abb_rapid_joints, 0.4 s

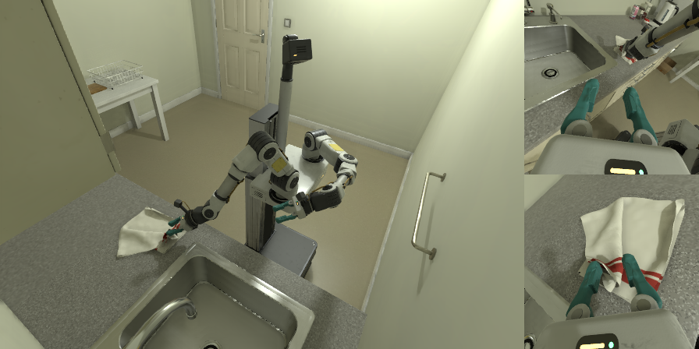R joints 101 25 -15 120 48 -27 156, -218 -605 969, -68 -53 -50, -62 79 0, 30. L joints -33 84 103 59 143 -59 -56, 156 -418 1112, -72 -60 -35, -65 76 4, 36. Torso joints 621. Camera 415 -995 1837, -38 66 -65, 85 52 3
T_ROB_R: MoveAbsJ [100.8,25.0,-15.1,120.2,47.7,-27.4,155.9], vmax, fine, tool0;
T_ROB_R: g_MoveTo 29.9;
T_ROB_L: MoveAbsJ [-32.5,84.4,103.2,58.6,143.3,-58.8,-56.1], vmax, fine, tool0;
T_ROB_L: g_MoveTo 35.7;
Set_torso [620.8];

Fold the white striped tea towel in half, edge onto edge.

T_ROB_R: MoveAbsJ [94.2,21.8,-27.4,113.9,76.4,-10.9,124.5], vmax, fine, tool0;
T_ROB_L: MoveAbsJ [-32.6,84.4,103.2,58.4,143.3,-58.9,-56.1], vmax, fine, tool0;
